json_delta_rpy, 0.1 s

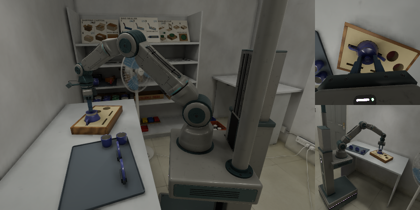R 637 -197 893, 1 -1 -100, 47 -88 1, 34. Base. Camera 164 627 1244, 9 -93 -36, -100 -9 -1

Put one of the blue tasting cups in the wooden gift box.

{"arm": {"position": {"x": -0.1, "y": 0.0, "z": 9.2}}}
